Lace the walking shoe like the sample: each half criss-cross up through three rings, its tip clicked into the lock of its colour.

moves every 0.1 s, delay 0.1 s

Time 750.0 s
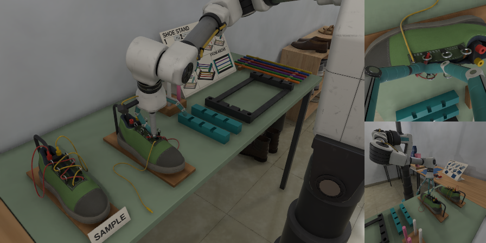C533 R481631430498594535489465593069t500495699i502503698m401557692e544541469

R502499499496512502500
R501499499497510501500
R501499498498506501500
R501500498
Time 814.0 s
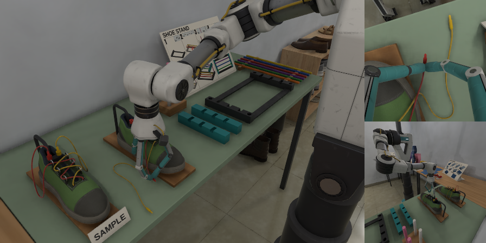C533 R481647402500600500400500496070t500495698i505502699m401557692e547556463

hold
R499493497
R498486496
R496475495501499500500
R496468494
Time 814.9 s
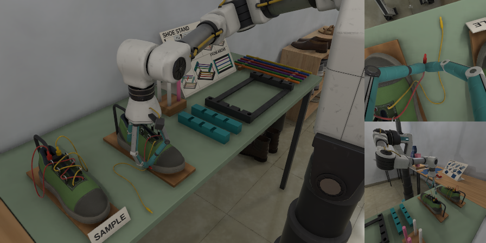C533 R479633400500600501400500495070t500495698i505502699m401557692e543550464

R495462493
R496462493
R497461493
R496461493
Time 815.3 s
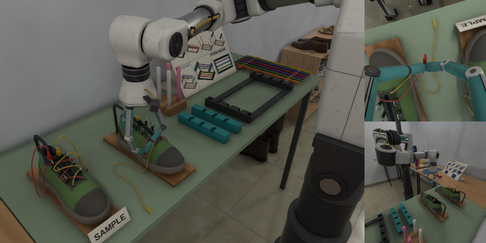C533 R477622398500600501400500495070t500495698i505502699m401557692e540544464

R497461494
R497461493e492477500
R497461493
R497461492
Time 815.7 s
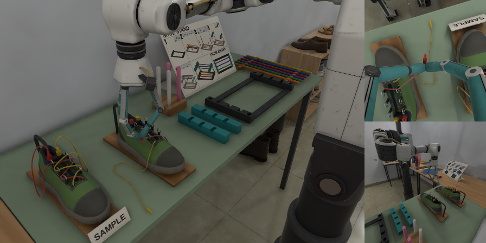C533 R476607396500600500400500495070t500495698i505502699m401557692e538537464

R497461493
R497461493
R497461493
R497462492
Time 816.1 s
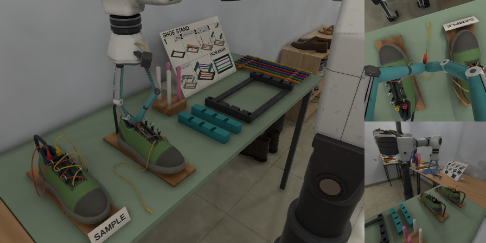C533 R475594394500600501400500495070t500495698i505502699m401557692e535530463

R496461492
R496461493
R496461493e494472496
R496461493e496460496
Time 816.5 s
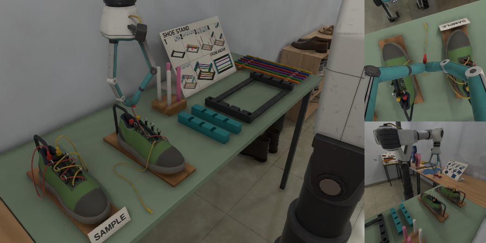C533 R473582392500600500400500495070t500495698i505502699m401557692e532523461

R495461493
R495459492
R496462492
R496462493e498468493
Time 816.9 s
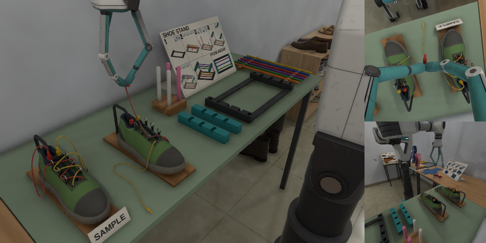C533 R472570391500600501400500495070t500495698i505502699m401557692e530511460

R497467493e501463494
R498474494
R500484495
hold
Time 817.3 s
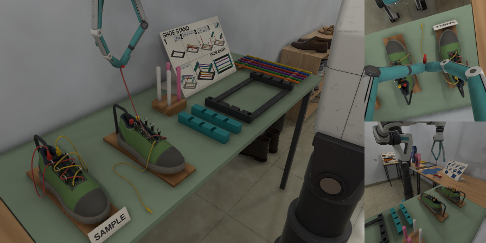C533 R471559389500600501400500495070t500495698i505502699m401557692e530500457

hold
hold
hold
hold
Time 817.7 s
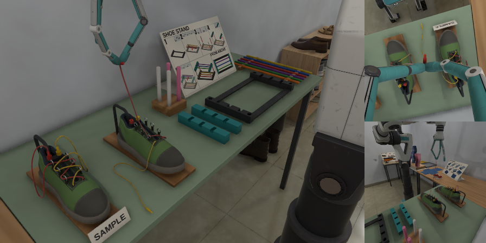C533 R471557388500600500400500495070t500495698i505502699m401557692e530499457

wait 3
R500497497
R499495496
R499492494
R499490493
R499489492
